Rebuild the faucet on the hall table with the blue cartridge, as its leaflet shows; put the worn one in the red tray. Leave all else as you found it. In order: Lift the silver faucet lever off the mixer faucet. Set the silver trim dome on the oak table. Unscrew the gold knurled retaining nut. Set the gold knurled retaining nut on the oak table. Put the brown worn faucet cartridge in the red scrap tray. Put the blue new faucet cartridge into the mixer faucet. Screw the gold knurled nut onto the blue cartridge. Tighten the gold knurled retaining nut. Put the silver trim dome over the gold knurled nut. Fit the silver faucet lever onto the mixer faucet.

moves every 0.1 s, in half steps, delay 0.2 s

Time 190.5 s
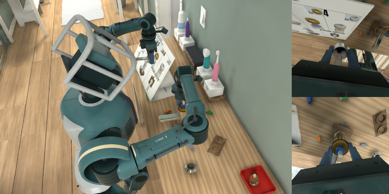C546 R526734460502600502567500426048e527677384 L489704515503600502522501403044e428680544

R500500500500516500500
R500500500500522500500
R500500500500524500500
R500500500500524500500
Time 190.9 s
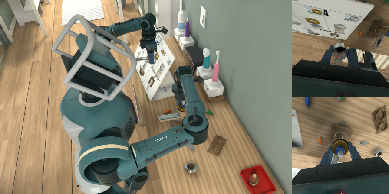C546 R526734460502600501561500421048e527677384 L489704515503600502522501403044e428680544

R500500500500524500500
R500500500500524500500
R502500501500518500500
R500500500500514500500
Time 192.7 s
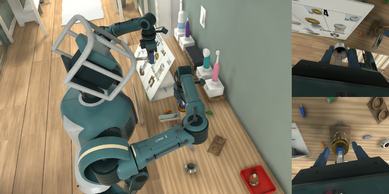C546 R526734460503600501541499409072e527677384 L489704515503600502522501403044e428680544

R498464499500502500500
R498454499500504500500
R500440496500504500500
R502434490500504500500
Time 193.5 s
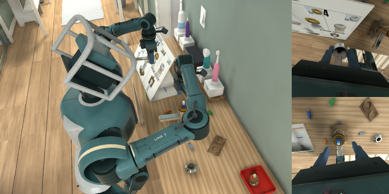C546 R526717458503600501538500407072e528668382 L489704515503600502522501403044e428680544

R503514428499504502500
R503518428499506502500
R502522430
R503526433500504500500
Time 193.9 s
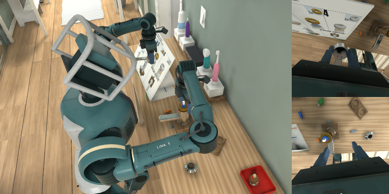C546 R527715443503600501535500406072e532668367 L489704515503600502522501403044e428680544

R503534433498506499500
R502536435
R503536437499504502500
R504536435500506500500
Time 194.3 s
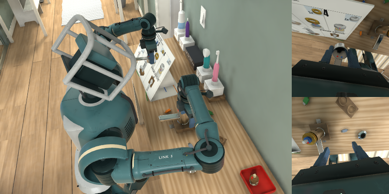C546 R527721428503600501531500405072e533671353 L489704515503600502522501403044e428680544

R504538435500506500500
R501538436500504500500
R501538436500504500500
R501538436500504500500
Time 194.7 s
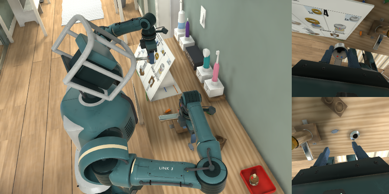C546 R528729415503600501527500404072e532676339 L489704515503600502522501403044e428680544

R501544441499504502500
R501552450499506502500
R501562465498506499500
R503566479
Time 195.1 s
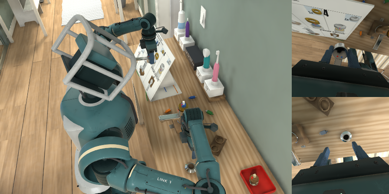C546 R528737401503600501524500403072e528680325 L489704515503600502522501403044e428680544

R502560490500504500500e495524496
R502550496500504500500e498518499
R500538500e500514504
R499528502500502500500
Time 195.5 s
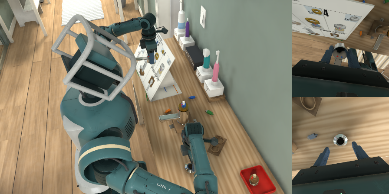C546 R528751396503600500521500402072e526686321 L489704515503600502522501403044e428680544

R500514500
R500504500
hold
hold
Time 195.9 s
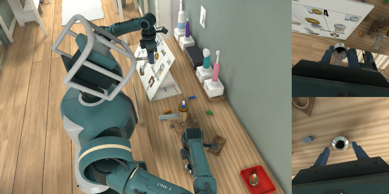C546 R528757396503600500519500402072e526689321 L489704515503600502522501403044e428680544

R500506500500500500496
R501514498
R500524500
R500530500
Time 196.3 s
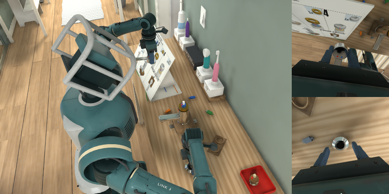C546 R528758396503600500519500402068e526689322 L489704515503600502522501403044e428680544

R500526500
R501518498
R500510500
R500504500
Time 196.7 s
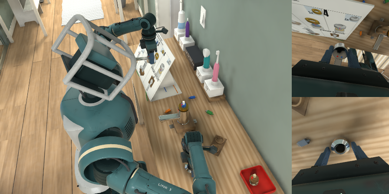C546 R529763396503600500519499402068e526692322 L489704515503600502522501403044e428680544

hold
R500500500500500500460
R500500500500500500460
R500500500500500500460
R500500500500500500460
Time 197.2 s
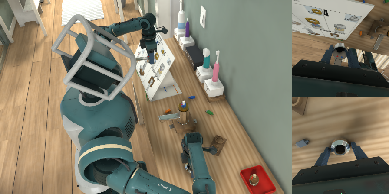C546 R529764396503600500519500402067e526693322 L489704515503600502522501403044e428680544

R500500500500500500490
R500500500500500500490
R500500500500500500490
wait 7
R500490500
R500480500
R500468500
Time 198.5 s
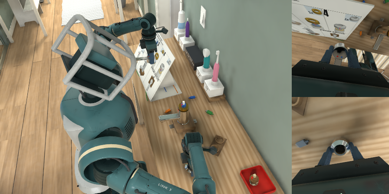C546 R529764396503600500519499402054e526693322 L489704515503600502522501403044e428680544

R498460499
R500448500
R501440503
R501438507
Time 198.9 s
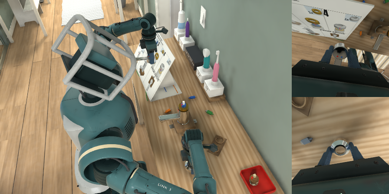C546 R528759396503600500519500402054e526690321 L489704515503600502522501403044e428680544

R500440515
R498444528
R498448537
R497456545
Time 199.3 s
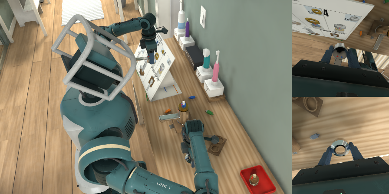C546 R528745398503600500519500402054e527684322 L489704515503600502522501403044e428680544

R495462553
R496466556
R497466558
R498468556
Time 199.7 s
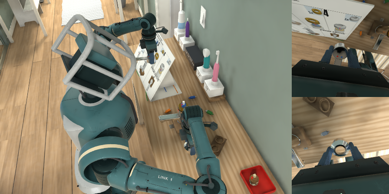C546 R528735407503600500519499402054e530679331 L489704515503600502522501403044e428680544

R498468556e508474559
R495468557
R495468557
R496468556
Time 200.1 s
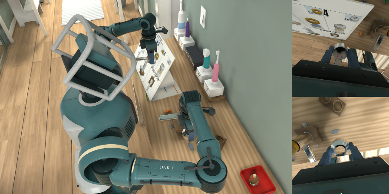C546 R527728419503600500519499402054e533675344 L489704515503600502522501403044e428680544

R496468556
R495468557
R495468557
R498472556
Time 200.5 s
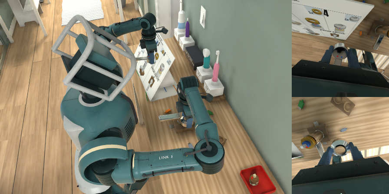C546 R526721431503600500519499402054e533671356 L489704515503600502522501403044e428680544

R499474559
R500478562
R500484562
R502494563
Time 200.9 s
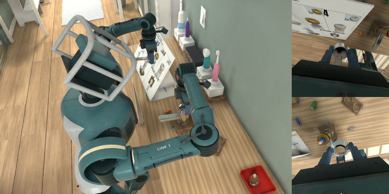C546 R526715444503600500519499402054e531668369 L489704515503600502522501403044e428680544

R503504561
R503518546
R502530525
R500530509
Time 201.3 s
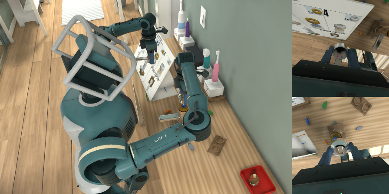C546 R526713457503600500519499402054e527667382 L489704515503600502522501403044e428680544

R499522502
R500512500
hold
hold
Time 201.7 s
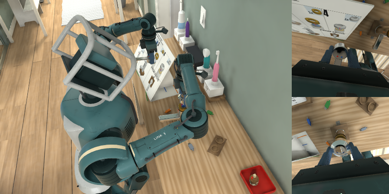C546 R526719460503600500519499402054e526669385 L489704515503600502522501403044e428680544

hold
R498508499
R498516499
R500522500
R500522500
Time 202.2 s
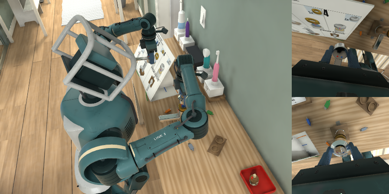C546 R526720460503600500519499402054e527670385 L489704515503600502522501403044e428680544

R500522500
R500520500
R500514500
R500510500
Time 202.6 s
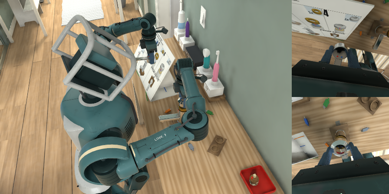C546 R526725460503600500519499402054e527672384 L489704515503600502522501403044e428680544

hold
hold
hold
R500500500
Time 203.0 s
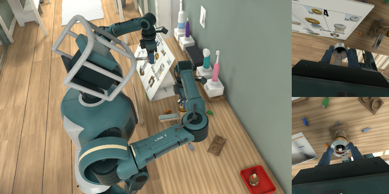C546 R526727460503600500519499402054e527674384 L489704515503600502522501403044e428680544

R500502500
R500504500
R498504499
R498504499
R499504497
R501504498
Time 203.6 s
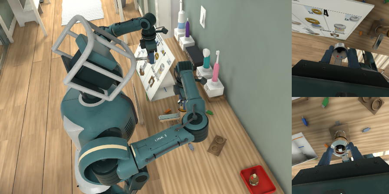C546 R526728460503600500519500402054e527674384 L489704515503600502522501403044e428680544

R500504500
R500506500
R500506500
R500504500
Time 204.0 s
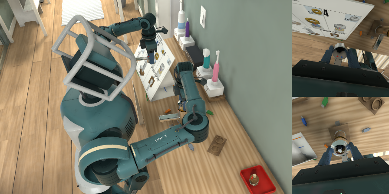C546 R526728460503600500519500402054e527674384 L489704515503600502522501403044e428680544

R500504500
R500504500
R500504500
R500504500
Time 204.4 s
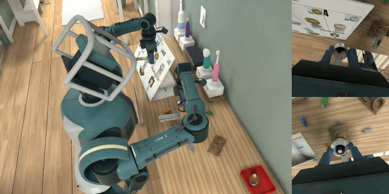C546 R526730460503600500519499402054e527675384 L489704515503600502522501403044e428680544

R500506500
hold
R500504500
R500504500
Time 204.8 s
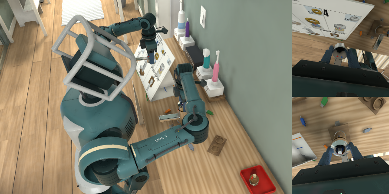C546 R526731460503600500519499402054e527676384 L489704515503600502522501403044e428680544

R500504500
R500504500
R500504500
R498504499
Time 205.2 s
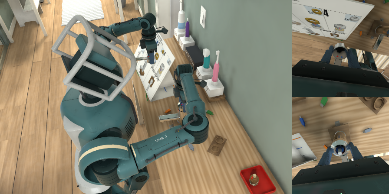C546 R526732460503600500519499402054e527676384 L489704515503600502522501403044e428680544

R500506500
R500506500
R500506500
hold
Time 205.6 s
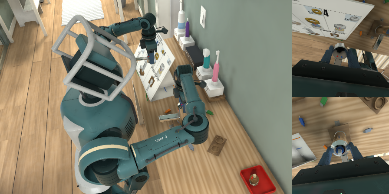C546 R526733460503600500519500402054e527677384 L489704515503600502522501403044e428680544

R501506498
R501508498
R500500500
hold
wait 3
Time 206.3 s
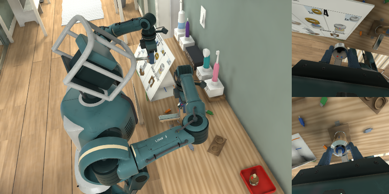C546 R526733460503600500519499402054e527677384 L489704515503600502522501403044e428680544

hold
R501502498
hold
R500504500
R500506500
hold
R500508500
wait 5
R500506500
R500504500
R500502500
hold
R500500500
R499498497
hold
hold
hold
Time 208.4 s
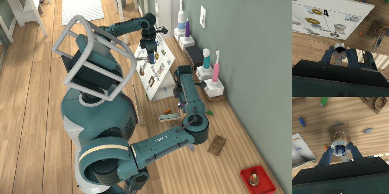C546 R526733460503600500519500402054e527677384 L489704515503600502522501403044e428680544

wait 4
R500500500
hold
hold
hold
R500500500500500500518
hold
hold
hold
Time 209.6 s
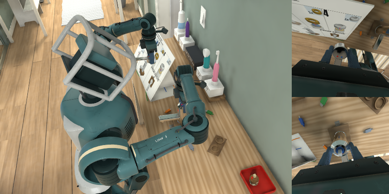C546 R526733460503600500519500402055e527677384 L489704515503600502522501403044e428680544

hold
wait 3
R498498499500500500504
R498492499
R501482498
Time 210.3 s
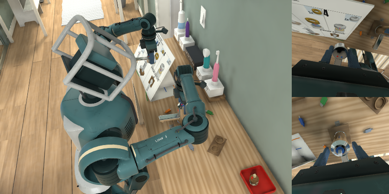C546 R526733460503600500519499402072e527677384 L489704515503600502522501403044e428680544

R500476500
R500470500
R500464500
R502460501
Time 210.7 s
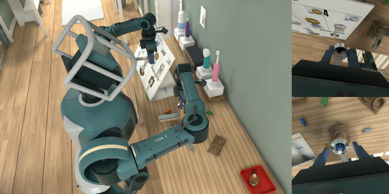C546 R526730460503600500519500402076e527675384 L489704515503600502522501403044e428680544

R502458501
R500464500
R500480500
hold
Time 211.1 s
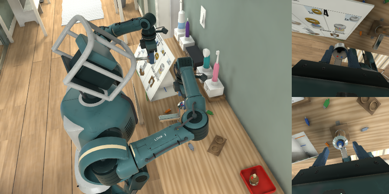C546 R526722460503600500519500402076e527671384 L489704515503600502522501403044e428680544

hold
R498496490500500500504 L503500495
R499488479 L508500488
R500480467 L512502479
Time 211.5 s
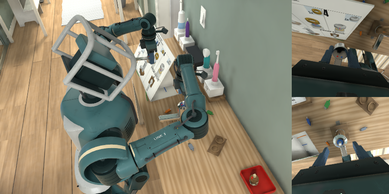C546 R526719460503600500519499402076e527669384 L489704515503600502522501403044e428680544

R500474458 L516502475
R500468447 L521502470
R501466436 L524502463
R498472428 L524504458
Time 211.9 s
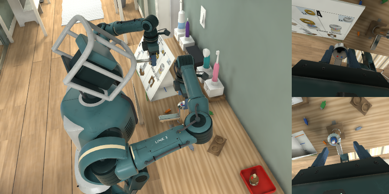C546 R526714452503600500519500402080e529668378 L492704510503600502522501403044e430675544

R497480426 L525502461
R495486425 L525502461
R493492424 L527504462
R495496425 L525504461
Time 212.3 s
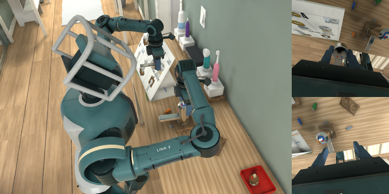C546 R525709437503600501519500402080e532665364 L497705502503600502522501403044e436665543

R496496423 L525502461
R496496423 L525502461
R496496423 L528504460e541466484
R496496423 L527504462
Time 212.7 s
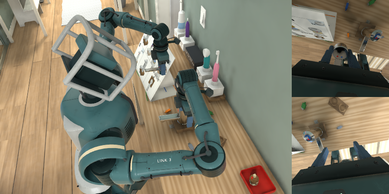C546 R524707421503600501519500402080e532665348 L503706493503600502522501403044e443654540

R496494423 L525504461
R496494423 L525502461
R495494425 L525502461
R496496434e473502435 L524504463
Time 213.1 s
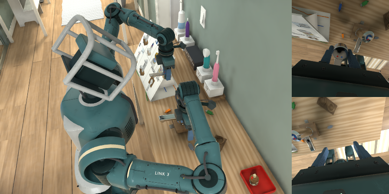C546 R523706404503600501519500402080e530667332 L508707485503600502522501403044e452647535

R496498443e473500443 L527504462
R497498459 L527502462
R499498473 L525504461
R500498487 L525506461
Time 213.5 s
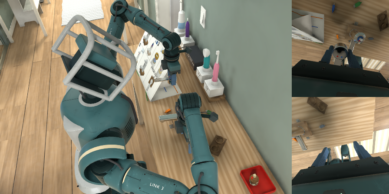C546 R522706391503600500519500402080e524668318 L514708477503600502522501403044e461641530

L525504461
R500500500 L525504461
L525506461
L524512463e539500474
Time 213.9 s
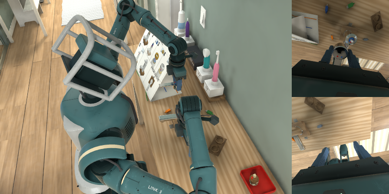C546 R522705388503600500519500402080e522668314 L519709468503600502522501403044e469637523

L522516466
L516528475
L511536481
L504536491
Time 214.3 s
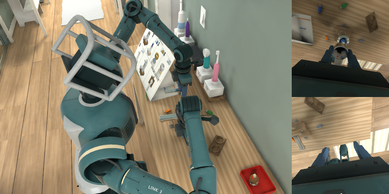C546 R522705388503600500519499402080e522668314 L524712460503600502522501403044e477636517

L501532498
L500524500
L500516500
L500508500
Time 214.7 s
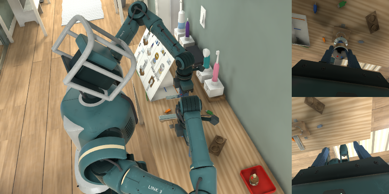C546 R522705388503600500519499402080e522668314 L525719459503600502522501403044e482637515

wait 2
L498500499
L500502500
L500504500
L500504500
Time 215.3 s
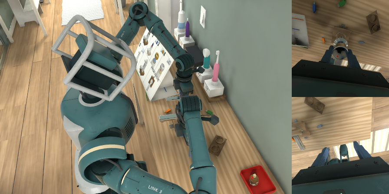C546 R522705388503600500519500402080e522668314 L525721459503600502522501403044e483638514

L500504500
L500504500
hold
L500502500
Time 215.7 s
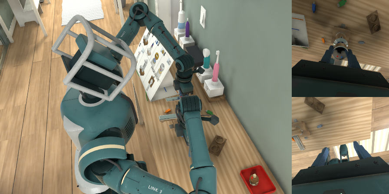C546 R522705388503600500519500402080e522668314 L525722459503600502522501403044e483638514

L500502500
L500504500
L500504500
L500504500
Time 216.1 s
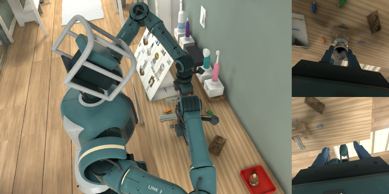C546 R522705388503600500519500402080e522668314 L525723459503600502522501403044e483639514

hold
L500502500
L500504500
L500506500
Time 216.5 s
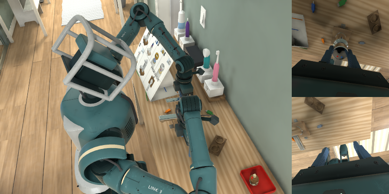C546 R522705388503600500519500402080e522668314 L525724459503600502522501403044e484639514

hold
L498504499
L500504500
L500504500
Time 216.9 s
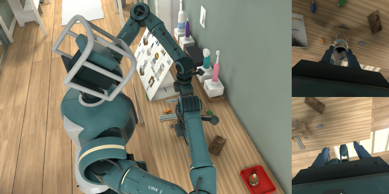C546 R522705388503600500519500402080e522668314 L525724459503600502522501403044e484639514

L500504500
L500504500
L500504500
L500504500
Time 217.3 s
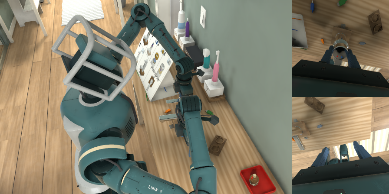C546 R522705388503600500519500402080e522668314 L525725459503600502522501403044e484640514

L500504500
L500504500
L500504500
L500504500
